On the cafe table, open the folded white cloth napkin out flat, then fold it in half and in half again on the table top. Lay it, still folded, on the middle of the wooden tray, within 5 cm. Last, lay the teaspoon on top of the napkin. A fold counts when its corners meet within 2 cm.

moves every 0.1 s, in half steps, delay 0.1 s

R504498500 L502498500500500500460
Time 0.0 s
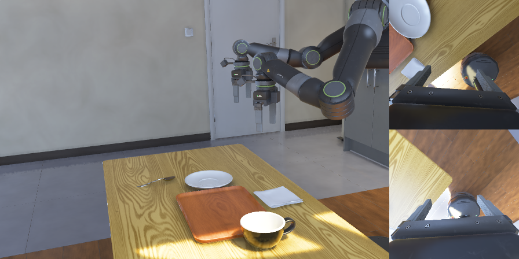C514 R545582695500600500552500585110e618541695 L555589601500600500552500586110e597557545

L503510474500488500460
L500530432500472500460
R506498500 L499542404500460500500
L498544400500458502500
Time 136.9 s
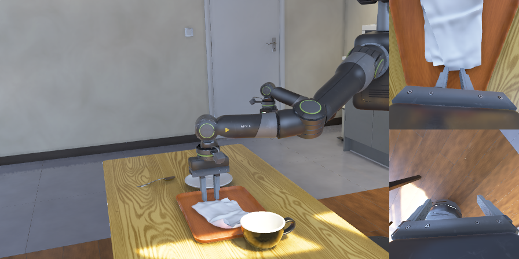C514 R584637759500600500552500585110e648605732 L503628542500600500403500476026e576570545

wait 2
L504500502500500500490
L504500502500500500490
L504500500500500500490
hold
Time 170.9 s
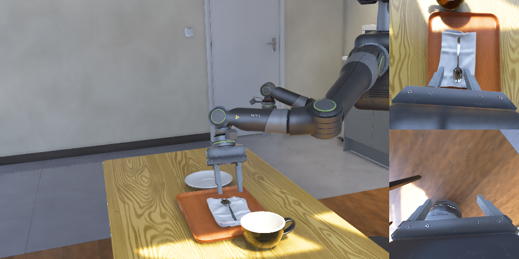C514 R584637759500600500552500585110e648605732 L517620535505593463401499486062e586568535

L505518526520500501500
L505508510508500502500
hold
hold
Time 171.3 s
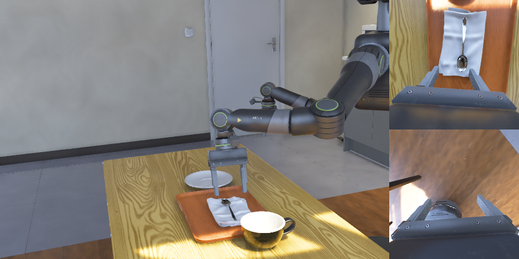C514 R584637759500600500552500585110e648604732 L518623540504596474401500486072e587568534

hold
hold
hold
L502498500
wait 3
L498504502500500502512
L494510504
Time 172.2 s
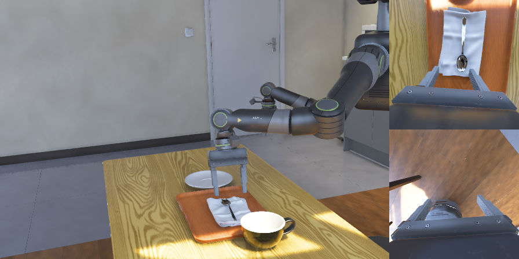C514 R584637759500600500552500585110e648604732 L518623540504596474401500486072e587568534

L496516502500502502500
L500520500
L504518500
L504514500
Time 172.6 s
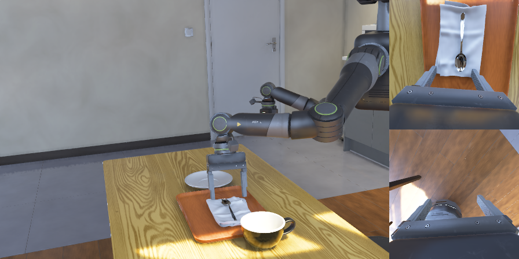C514 R584637759500600500552500585110e648604732 L516627540502597474401499487084e586571536

hold
hold
hold
L504504502502500500490
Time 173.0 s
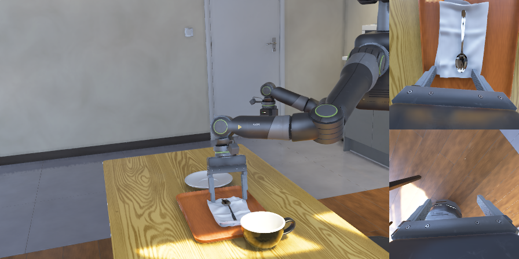C514 R584637759500600500552500585110e648604732 L516628540502596474401498487085e587572536

L504504502502500500490
L504504500500500498490
hold
hold
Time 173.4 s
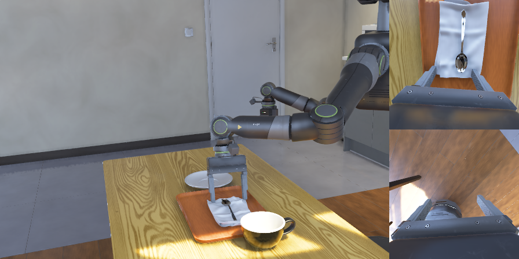C514 R584637759500600500552500585110e648604732 L516628540502597474401498487084e587572536

hold
hold
L502504500
L500504500
L500504500
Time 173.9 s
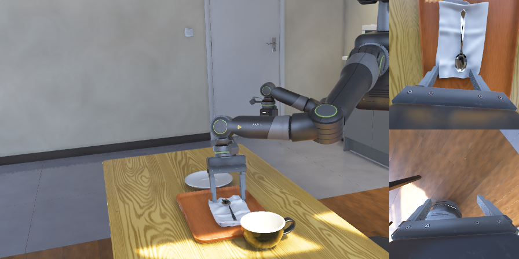C514 R584637759500600500552500585110e648604732 L516628540502597474401498487074e586573537

L498504500
hold
L502500500
L504488500
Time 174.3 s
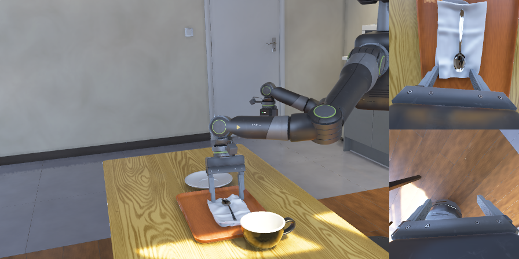C514 R584637759500600500552500585110e648604732 L515628540502597474401498487074e586573537

L502470500
L502448504
L502440508
L502460506
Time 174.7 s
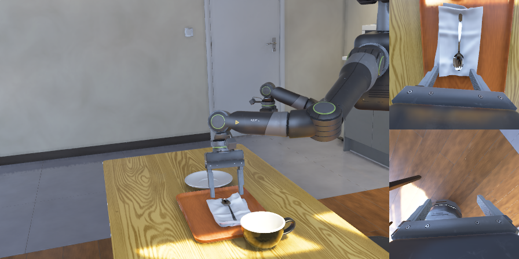C514 R584637759500600500552500585110e648604732 L515621541502597474401499487074e585567535

hold
hold
hold
L504458502510498501500
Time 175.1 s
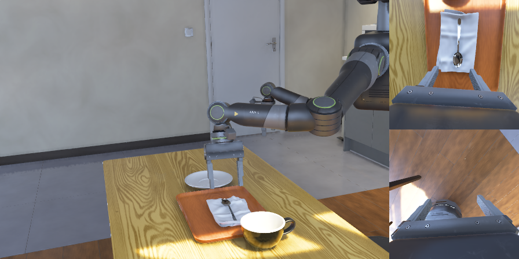C514 R584637759500600500552500585110e648604732 L515618541503597474401499487074e584566535

L504420502520498501500
L504404500522500503500
L504408500522500503500
L502418500524500503500
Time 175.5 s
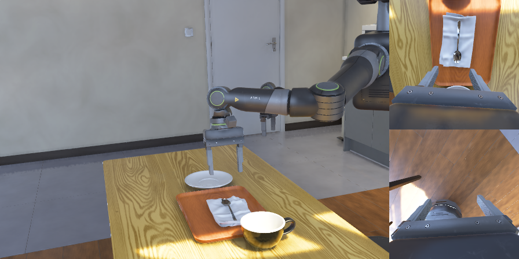C514 R584637759500600500552500585110e648605732 L515605541502599485401500486074e585553530

L502432500522500503500
L504458500512500501500
hold
hold
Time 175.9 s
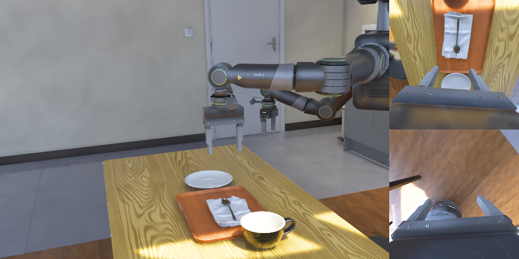C514 R584637759500600500552500585110e648604732 L515590541500600500401500486074e587538528

hold
hold
hold
L508498500
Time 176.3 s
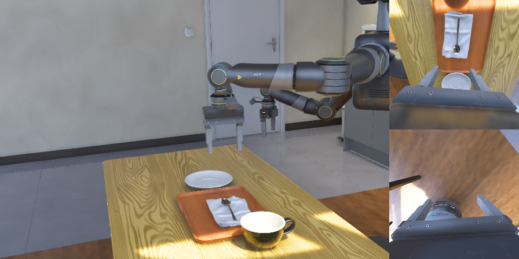C514 R584637759500600500552500585110e648604732 L515590541500600500401500486074e587538528

hold
L508498500
hold
hold
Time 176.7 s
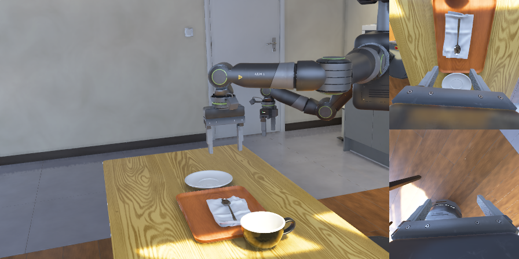C514 R584637759500600500552500585110e648604732 L515591541500600500401500486074e588537527

hold
hold
hold
hold
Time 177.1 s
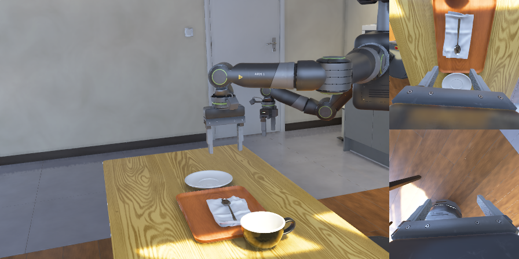C514 R584637759500600500552500585110e648604732 L515591541500600500401500486074e588537527

hold
hold
hold
hold
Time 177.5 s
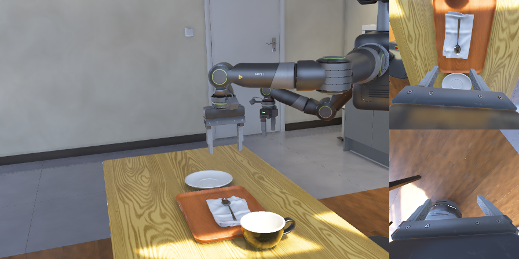C514 R584637759500600500552500585110e648604732 L515591541500600500401500486074e588537527

done
